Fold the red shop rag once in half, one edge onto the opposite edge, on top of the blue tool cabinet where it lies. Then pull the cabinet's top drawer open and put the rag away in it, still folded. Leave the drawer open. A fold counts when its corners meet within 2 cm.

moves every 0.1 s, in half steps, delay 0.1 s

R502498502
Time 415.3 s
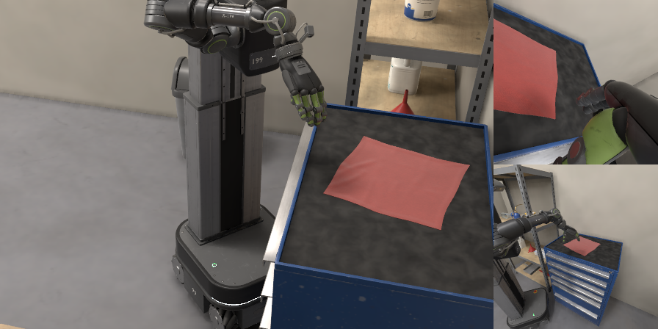C536 R542713601500600500553500415084t516498613i525600610m507602614r489602610l471598591e455675651

R514504507500496500500t500506500i500495502m500494500r500494501l501496502
R531514512500490500500t500512500i500490503m500488500r500489501l501492504
R559526522500482500500i500490503m500488500r500492501
R580536528500476500500t500502500i500499500m500501500l500497502
R596542535500472500500t500510500i500496501m500498500r500496500l500497501
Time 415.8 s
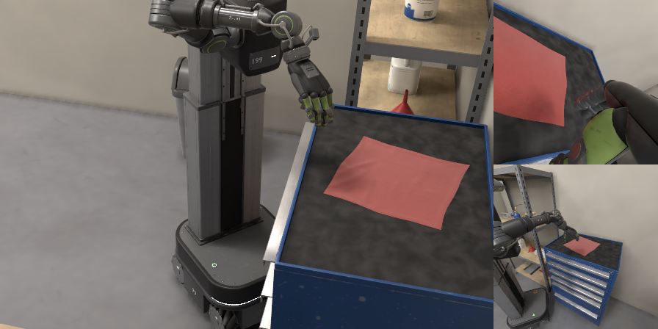C536 R552718604500600500561500421067t516508613i525591612m507592614r489593611l472590594e461674649

R604546537498470500500t500502500m500497500r500497500l500499500e570500477
R606548537498468500500t500503500m500496500r500497500l500498501e574508477
R606548537500468498500t500500499i500498500m500500499r500499500e578514479
R602548537500468498500t501514499i500492501m500498500e579516483
R598544535500470498500t500501500i500499500e577520485
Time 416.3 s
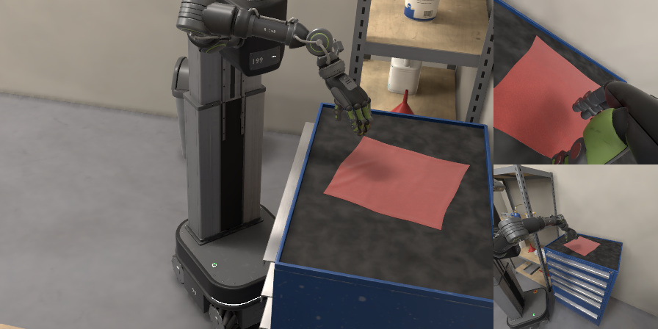C536 R577729612499600500580501439059t516514613i525586613m506591614r489589611l472588596e480675644

R582536530498474498500t500509499i500497500m500496500e567522489
R563526522498482498500t500493500i500504499m500499500
R535514514500490498500t500495500i500503500
R513506509
R502500504
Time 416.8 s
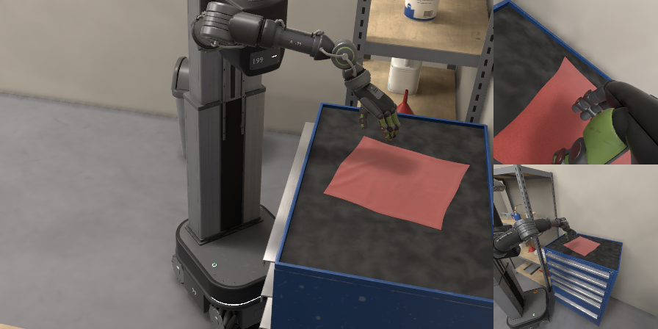C536 R590735617500600500587500451059t516513613i525588613m506588614r489589611l472588596e491679643

R500498502498500500500
hold
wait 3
R500498504
R500496504
hold
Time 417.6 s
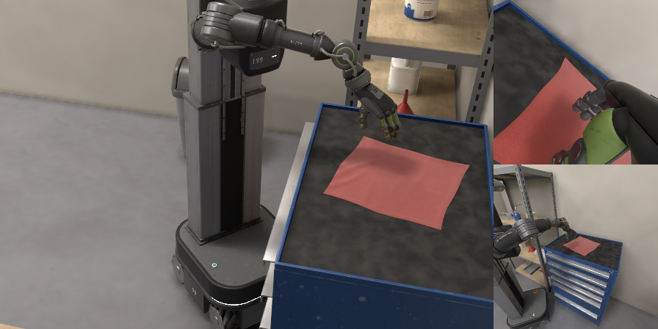C536 R590735617500600500587500451059t516513613i525588613m506588614r489589611l472588596e491679643

hold
hold
R500522502
R500542500
R498554500
R500546500
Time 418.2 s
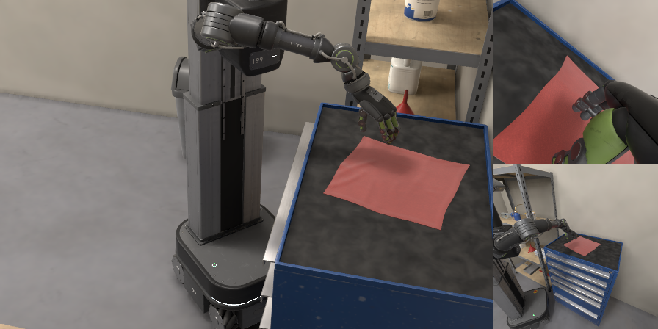C536 R590740616500600500587500451059t516513613i525588613m506588614r489589611l472588596e492680642

R500538502
R500532502
R500528502e502514494
R500526502
R500516502
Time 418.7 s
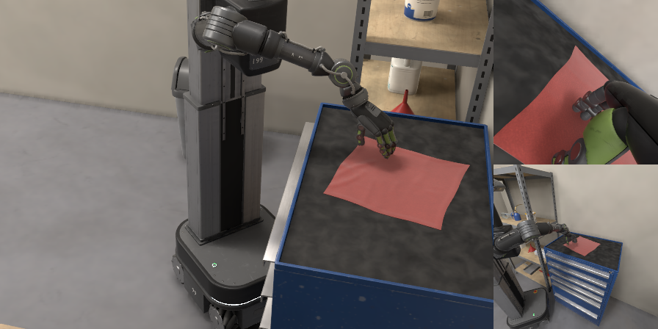C536 R590749616500600500587500451059t516513613i525588613m506588614r489589611l472588596e493683641

hold
R500500504
hold
hold
R500502502
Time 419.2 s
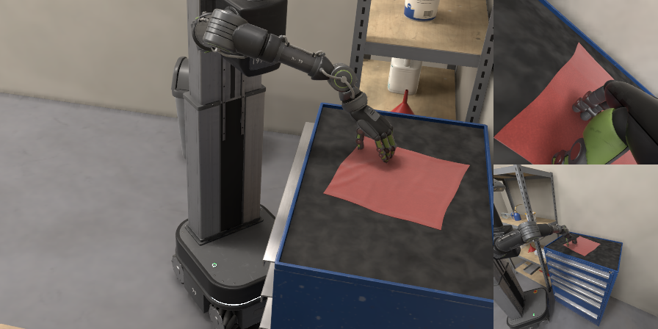C536 R590751616500600500587500451059t516513613i525588613m506588614r489589611l472588596e493683641

R500504502
R500504502
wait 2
Rt500499500
hold
R502502502
hold
Rm500501500
R500502502
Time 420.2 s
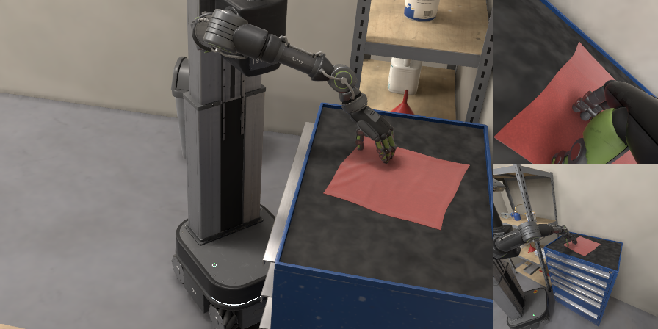C536 R590752616500600500587500451060t516512613i525588613m506588614r489589611l472588596e493683641

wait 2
R489504521500496500500
R475506540500490500500
R462506556500486500500
R458506559502482500500
R456506561502480500500e450494499
R456506561500480500500e450498499
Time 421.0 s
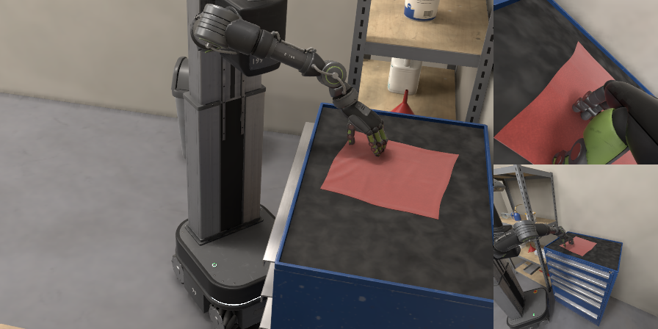C536 R583752626500600500592500460060t516513613i525588613m506589614r489589611l471588596e485680641

R456506561500480500500t501498501
R456506561500480502500
R460506555502482502500t501497501m500499500
R467506546502486500500
R480506529502490500500t502497500
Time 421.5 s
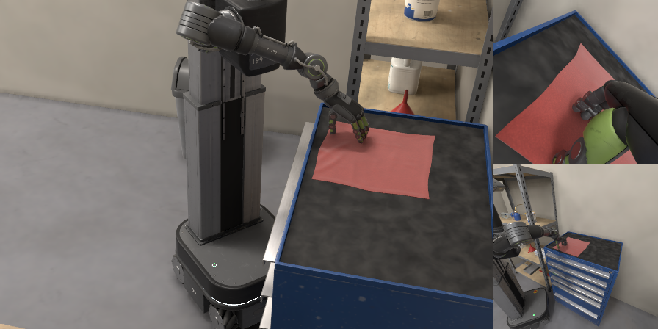C536 R573751639500600499597500475060t515512614i525588613m506589614r489589611l471588596e474679642

hold
Rt501502499i500498500m500499500r500495500l500496501
Rt501510499i500495501m500497500r500494500l500495502
Rt501516498i499493501m500495500r500494500
R500494504t502524496i499489501m500492500r500496500l500497501
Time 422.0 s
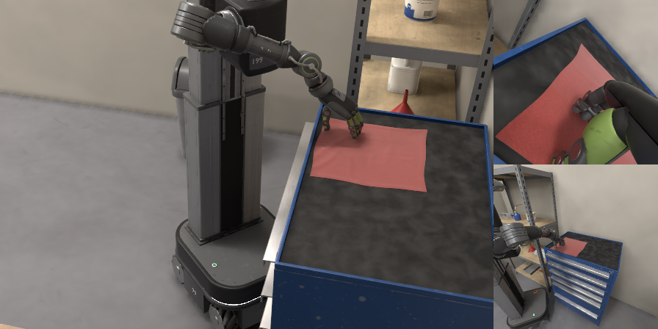C536 R571752642500600500598500478055t516515613i525585613m506587614r489585611l471584597e473679642

R500472502t503533490i499482499m500487499r500495500l501496501
R506450502t503529490i499481499m500486499r500493500l501494501
R518436503t502521491i500483498m500487498r500490500l501491502e498490506
R542446507t498480507i501508501m500500501r500497500l500497501e528490502
R576466509i501512501e566490499
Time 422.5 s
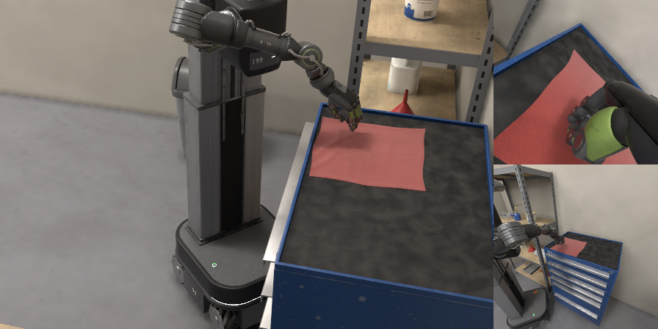C536 R573742642500600500597500478000t519551603i524563613m506571613r489575611l472576599e474677644

R597486511500498500500
R576496509l500501500
R536500504m500501500
hold
hold
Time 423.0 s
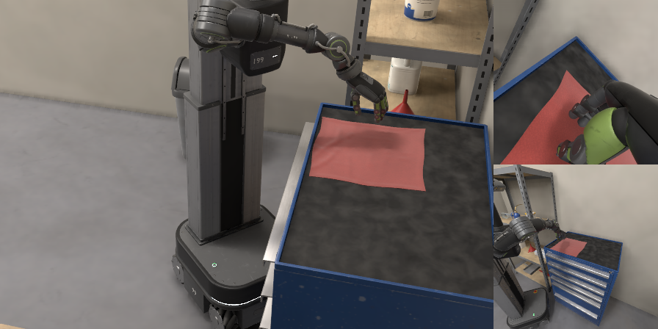C536 R588740643499600500598501479035t516524613i525575614m506576614r489576611l472577599e487676644

R520502505500500500500
R544506507
R565512511
R572514509
R574514509
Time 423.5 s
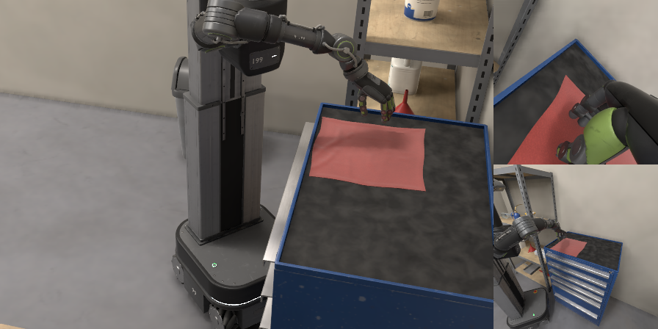C536 R596741644499600500598501479035t516524613i525575614m506576614r489576611l472577599e497677645

R574512509498498498500
R574512509
R574512509e563538514
R566516509e559538516
R554518506
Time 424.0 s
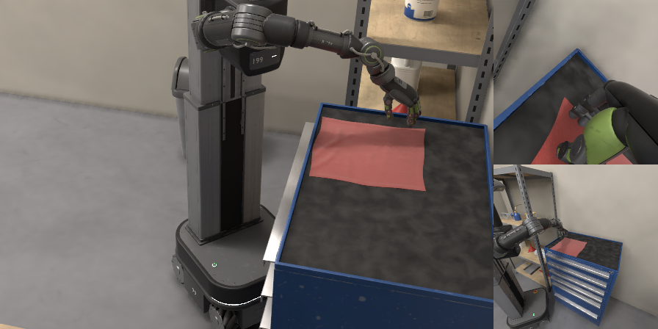C536 R614745646499600500598501480035t516524613i525575614m506576614r489576611l472577599e514685649

R534520504
R516524503
R504526500
R500524500
R500514500
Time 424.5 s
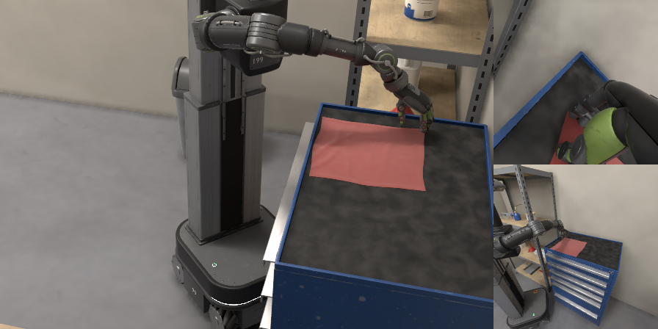C536 R620751646500600500598500480035t516524613i525575614m506576614r489576611l472577599e519689651

hold
hold
R496504504t500505500i500495500m500496500r500495500l500495501
R494504504
R492502503t500505500i500495500m500496500r500495500
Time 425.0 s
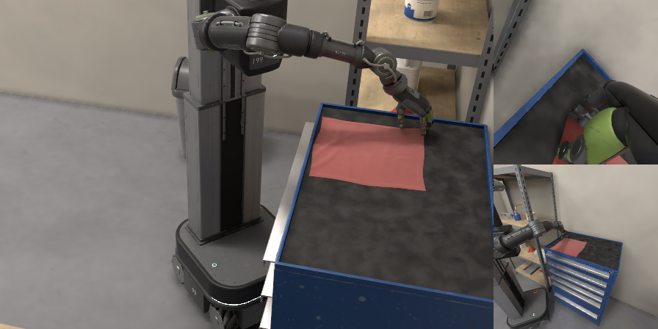C536 R620751646500600500598500480030t516526613i525572614m506573614r489573611l472574599e518689650

R492502501t500505500i500495499m500496500r500495500l500495500
R492502501t500504500i500495499m500496500r500495500l500495500
R492504501t500504500m500496500r500495500
R492504503t500504500i500501500m500496500r500495500l500499500
R492502503t500504500m500496500r500495500
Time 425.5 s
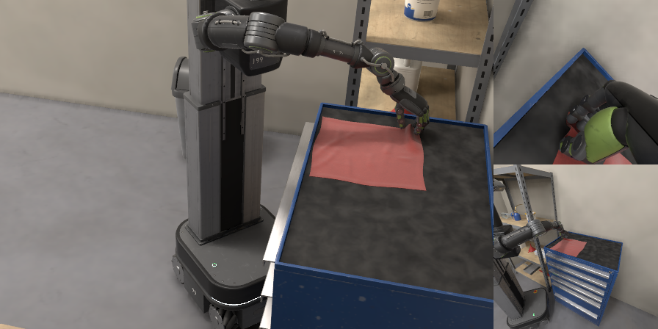C536 R618751647500600500598500480018t516533613i525566613m506568614r489566611l472568599e517687650

R492502503t500504500m500496500r500495500
R492502501t500504500i500502500m500496500r500494500
R492502503t500504500i500506501m500496500r500494500
R492502501t500503500i500506501m500496500r500494500
R492502501t500504501i500506501m500496501r500494500
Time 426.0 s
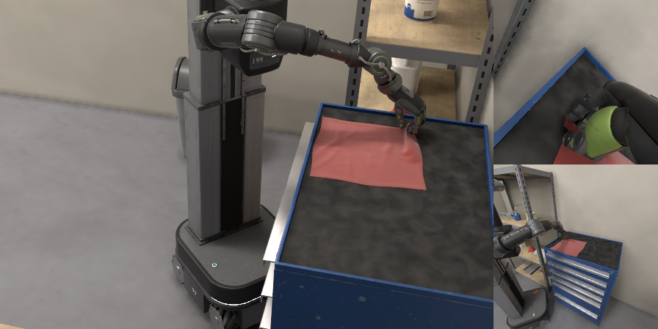C536 R616751647500600500598500480012t516539613i525573614m506562614r489558612l472569599e516686649

R494502502m500496500r500494500l500505500
Rt500504500m500496500r500494499
Rt500506499m500495500
Rt500506498m500495500
Rm500495500
